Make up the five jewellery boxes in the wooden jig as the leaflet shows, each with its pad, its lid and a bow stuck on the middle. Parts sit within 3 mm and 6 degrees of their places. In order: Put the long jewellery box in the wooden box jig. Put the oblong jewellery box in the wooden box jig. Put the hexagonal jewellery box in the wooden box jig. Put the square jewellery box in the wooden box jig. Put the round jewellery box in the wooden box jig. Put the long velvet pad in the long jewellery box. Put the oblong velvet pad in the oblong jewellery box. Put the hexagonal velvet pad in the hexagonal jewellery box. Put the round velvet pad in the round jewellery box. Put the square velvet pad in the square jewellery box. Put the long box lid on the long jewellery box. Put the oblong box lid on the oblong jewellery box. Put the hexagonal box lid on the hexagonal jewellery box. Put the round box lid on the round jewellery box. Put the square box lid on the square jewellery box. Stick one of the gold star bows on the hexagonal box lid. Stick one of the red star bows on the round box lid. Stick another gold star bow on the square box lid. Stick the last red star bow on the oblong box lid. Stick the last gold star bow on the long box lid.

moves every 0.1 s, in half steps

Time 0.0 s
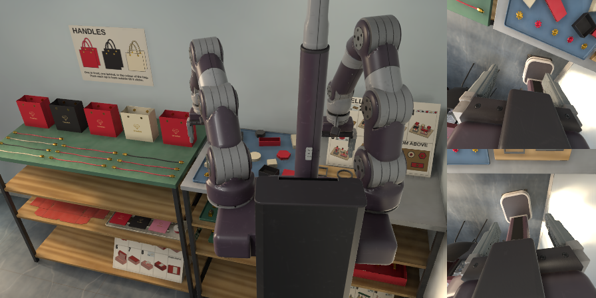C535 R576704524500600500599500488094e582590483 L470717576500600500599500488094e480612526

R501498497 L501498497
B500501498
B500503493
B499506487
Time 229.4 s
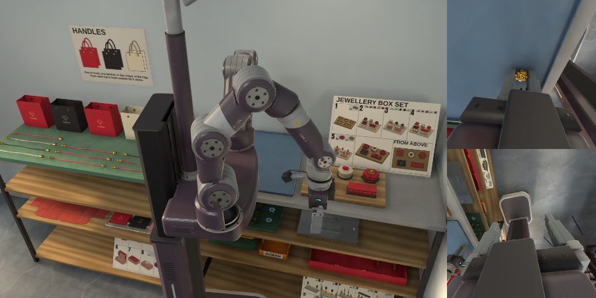C535 R552722471500600500484500401094e509611467 L505780592500600500469500405025e511659619

hold
hold
L499492498
L499482498
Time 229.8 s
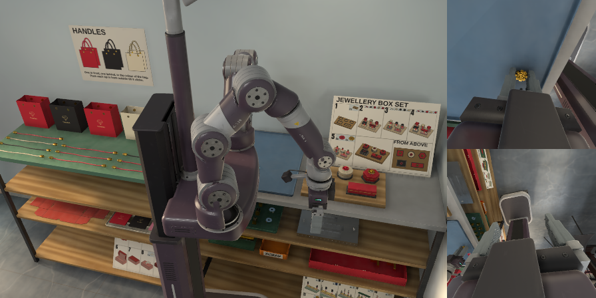C535 R552722471500600500484500401094e509611467 L505779592500600500469500405025e511659619

L500468500
L498456501
L500440500
L509430495
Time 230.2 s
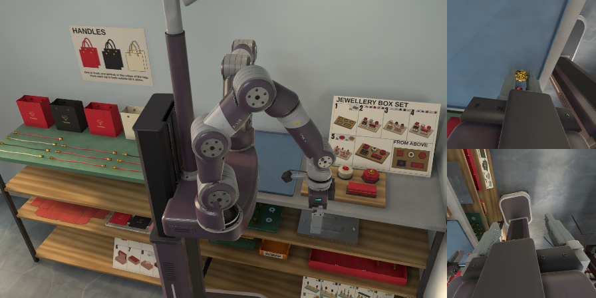C535 R552722471500600500484500401094e509611467 L506768592500600501469501405025e510647616

L538444488
L569468480
L587486476
L593496474
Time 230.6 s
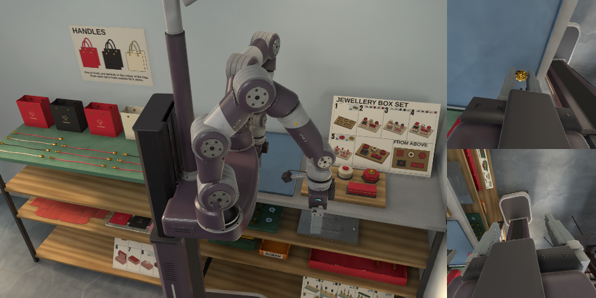C535 R552722471500600500484500401094e509611467 L521762588499600501469501405025e528637603

L593498474
L592498472
L592498472
L593498474
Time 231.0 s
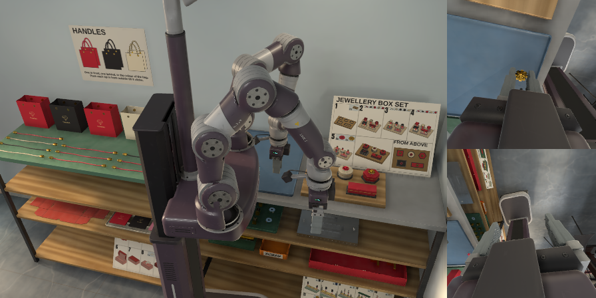C535 R552722471500600500484500401094e509611467 L541762583499600501469501405025e545635587

L594498472
L593498470
L593498470
L592498472
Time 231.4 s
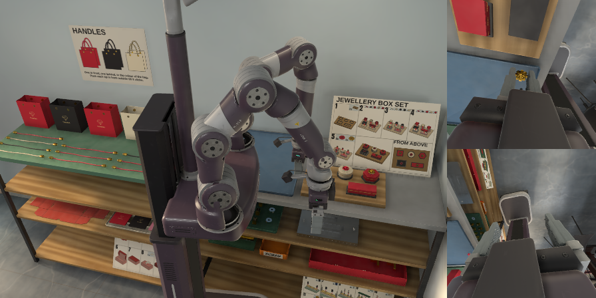C535 R552722471500600500484500401094e509611467 L561762576500600500469500405025e554635575

L593498474e520510464
Re502500499 L595496476e514514464
L591496471
L588498467
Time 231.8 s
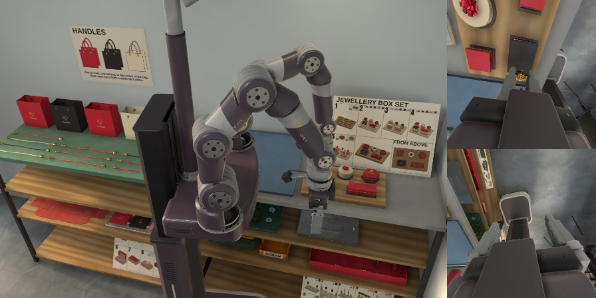C535 R552722471500600500484500401094e509611467 L582762571499600501469501405025e559638567

L591500469497502499500
L591498471
L591498471
L589498469
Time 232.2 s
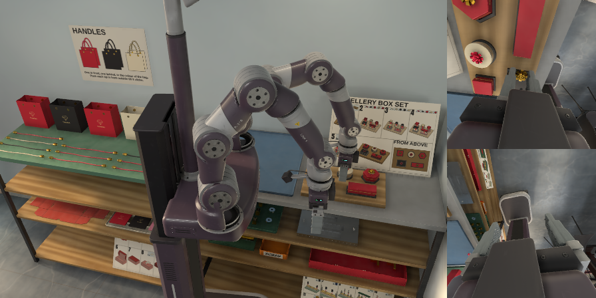C535 R552722471500600500484500401094e509611467 L602762564499600500468500405025e565644562

L581502472
L572506475
L555516482
L536522488
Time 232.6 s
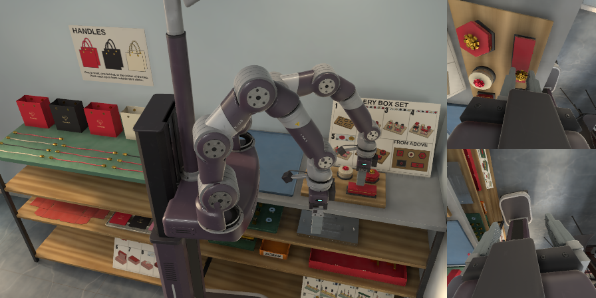C535 R552722471500600500484500401094e509611467 L616764560499600500468500405025e571653559

L520520496
L506516500
hold
hold
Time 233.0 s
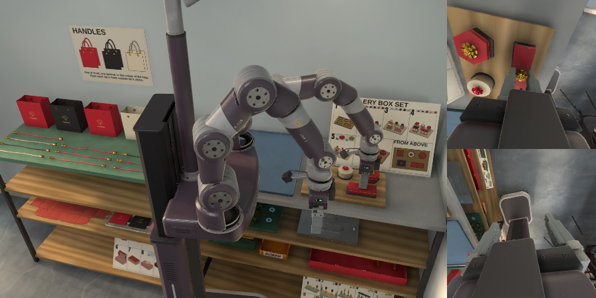C535 R552722471500600500484500401094e509611467 L618767560500600500468500405025e573657559

hold
L498502501
L501506502
L501506502
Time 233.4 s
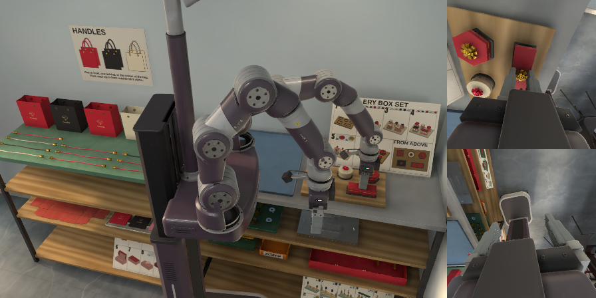C535 R552722471500600500484500401094e509611467 L619768560500600500468500405025e573658559

L500504500
L498502501
L498504501
L498506501
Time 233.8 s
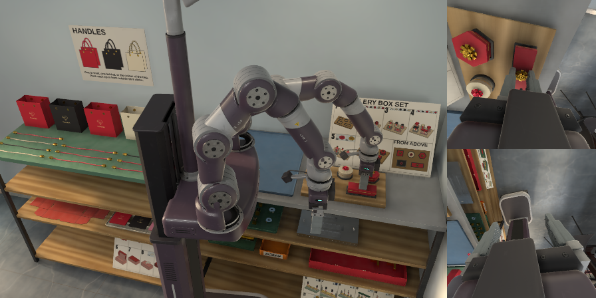C535 R552722471500600500484500401094e509611467 L619769560500600500468500405025e573659559

L498508501
L498510501
hold
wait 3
L498504501
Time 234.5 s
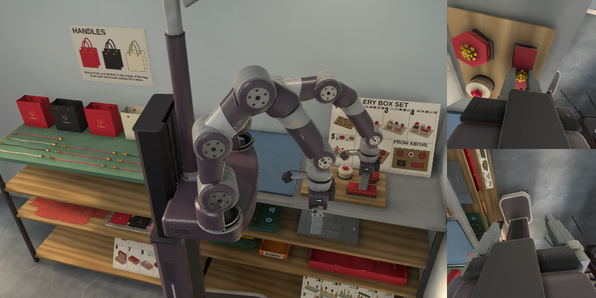C535 R552722471500600500484500401094e509611467 L619769560500600500468500405025e573659559

L498500501
L498498501
L498496501
L498494501
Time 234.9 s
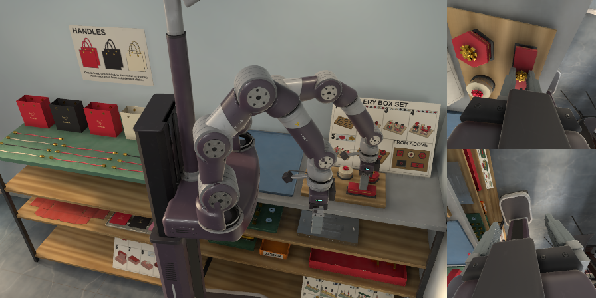C535 R552722471500600500484500401094e509611467 L619769560500600500468500405025e573659559

hold
hold
hold
L497494499500500500495
L497490499
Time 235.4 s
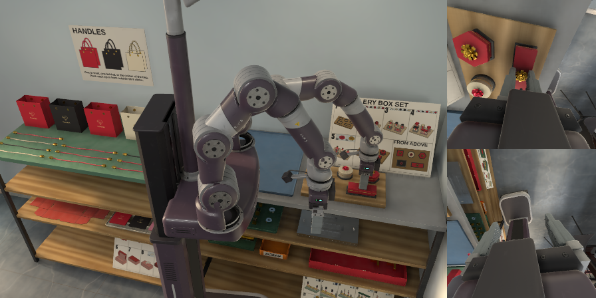C535 R552722471500600500484500401094e509611467 L619768560500600500468500405025e573658559

L498486501
L498486501502500499500
hold
hold
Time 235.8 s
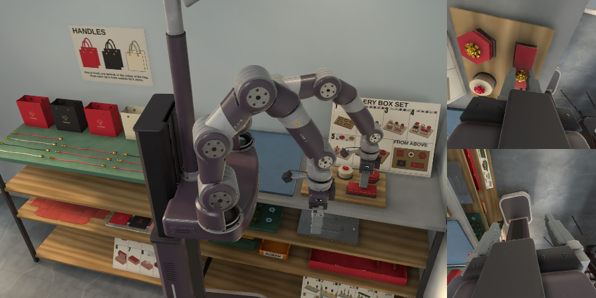C535 R552722471500600500484500401094e509611467 L619766560500600501468501405025e572657559

hold
L497502499
L497506497
L497508497
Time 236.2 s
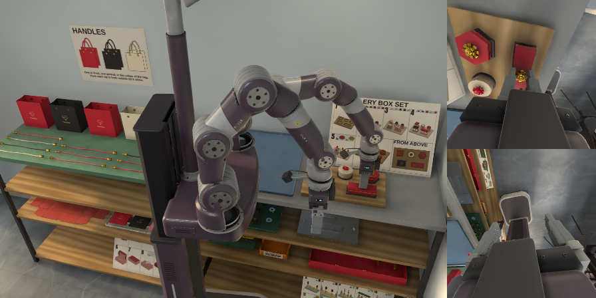C535 R552722471500600500484500401094e509611467 L619767560500600501468501405025e573657559

L497508499
L497506499
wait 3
L498498501
hold
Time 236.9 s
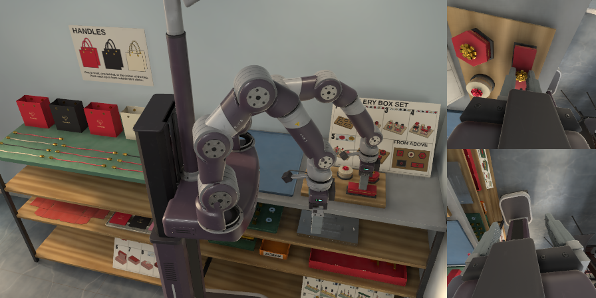C535 R552722471500600500484500401094e509611467 L618769560500600501468501405025e573658559

L498502501
L498506501
L498506501
L498508501
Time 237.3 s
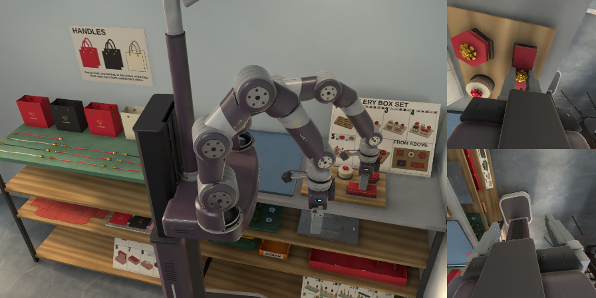C535 R552722471500600500484500401094e509611467 L618769560500600500468500405025e573659559

hold
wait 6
L498502501
L498498501
L498494501
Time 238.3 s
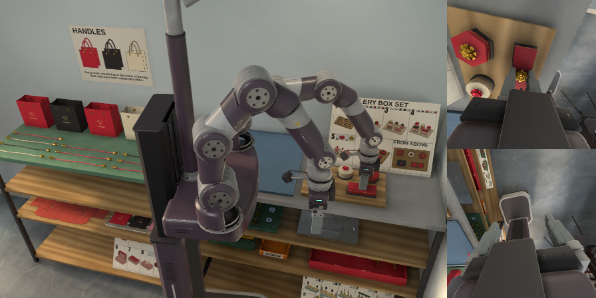C535 R552723471500600500484500401094e509611467 L619769560500600500468500405025e573659559

L498490501
hold
hold
hold
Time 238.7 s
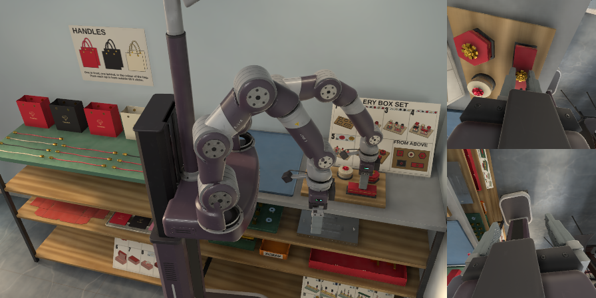C535 R552722471500600500484500401094e509611467 L619768560500600501468501405025e573658559

hold
L498490501500500500490
L497478499
L497470499
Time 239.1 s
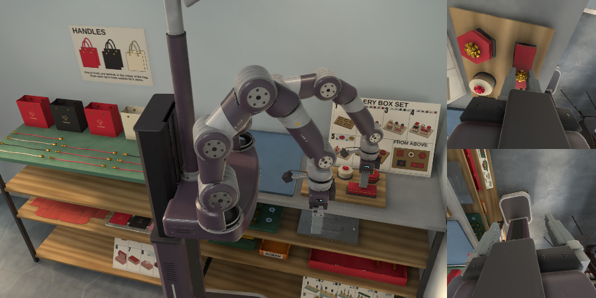C535 R552722471500600500484500401094e509611467 L619765560500600501468501405025e572656559

L497468499
L498476501
L500486500
L497498499
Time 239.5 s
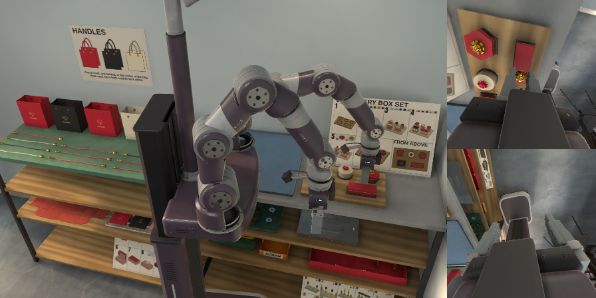C535 R552722471500600500484500401094e509611467 L619761560500600501468501405025e571653559

L497510499
L497520499
L498526501
L498524501
